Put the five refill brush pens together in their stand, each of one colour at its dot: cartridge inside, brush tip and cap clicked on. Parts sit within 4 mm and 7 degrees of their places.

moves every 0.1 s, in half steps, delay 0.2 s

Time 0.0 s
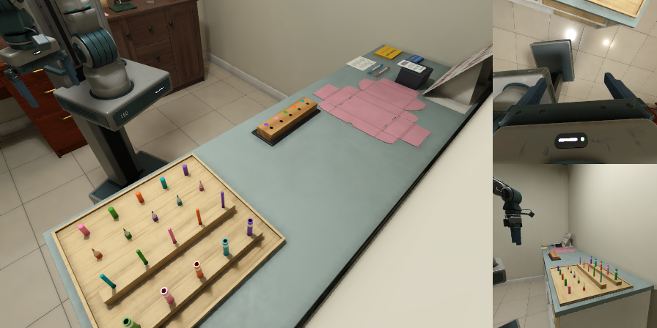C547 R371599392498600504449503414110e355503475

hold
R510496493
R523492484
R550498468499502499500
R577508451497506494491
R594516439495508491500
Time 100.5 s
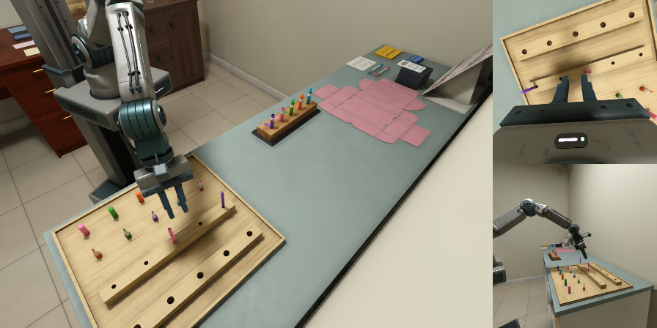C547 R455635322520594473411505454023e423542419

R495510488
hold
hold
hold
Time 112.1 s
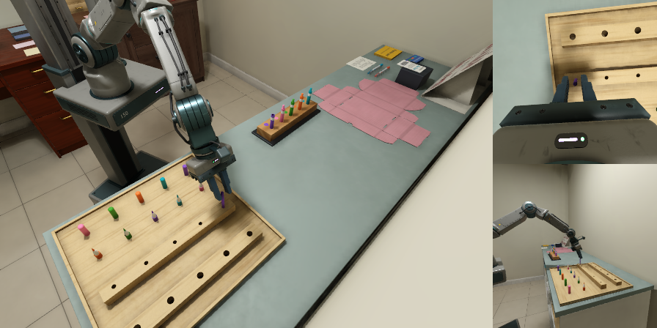C547 R483644344526594477424505435023e432542429

R500500500500500500478
hold
hold
hold
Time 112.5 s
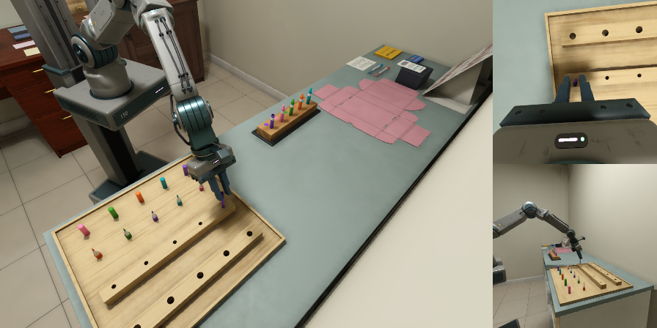C547 R483644344526594477424505435007e432542429

R500496500
R500484500
R500470500
R501462501
R501462501
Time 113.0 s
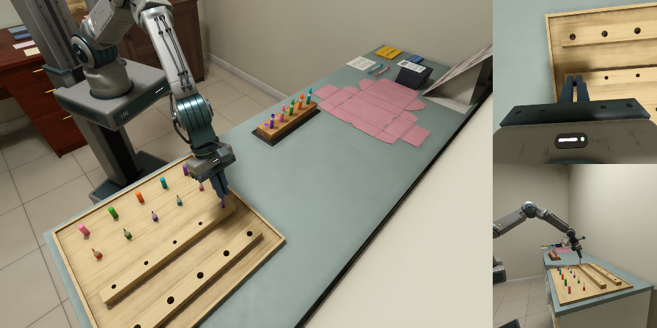C547 R483640344526594477424505435007e431541430

R500476500
hold
hold
hold
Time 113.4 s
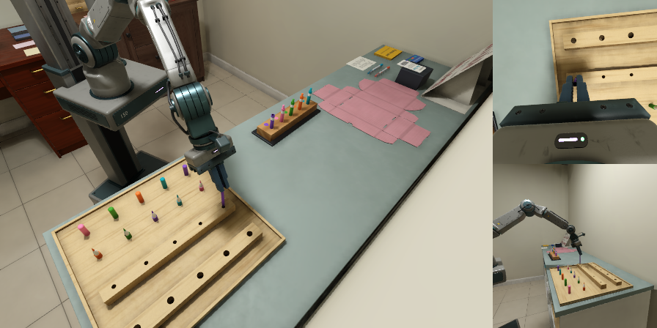C547 R483636344526594477424505435007e430539431

R502478511
R509458527
R524446556500494500500
R537452582501488501500
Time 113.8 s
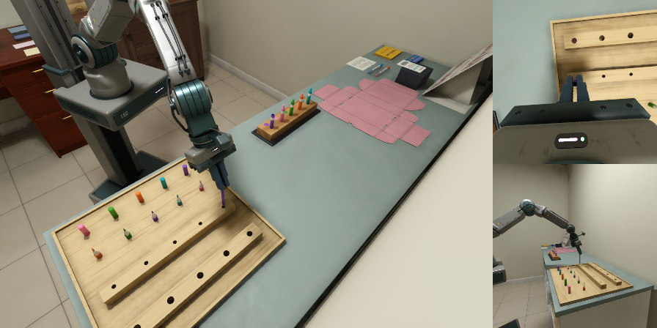C547 R484631346526594477424505435007e430536433

R546460598501484501500
R547468603500480500500e499470561
R546480604500478500500
R546490604500476500500
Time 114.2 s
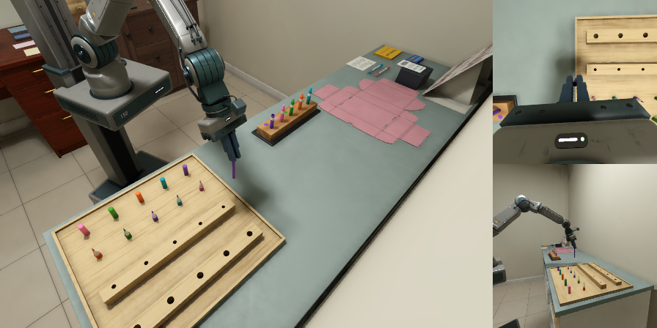C547 R494623365528594480432505427007e429529445

R546490601500474500500
R548486600500474500500
R547484603501474501500
R549484604501474501500
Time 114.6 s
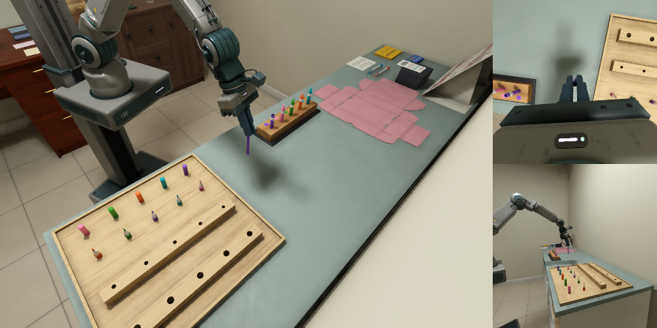C547 R504620386531594486446505416007e428525455

R549484604500474500500
R546486604500476500500
R546484604500478500500
R546484604501482499500
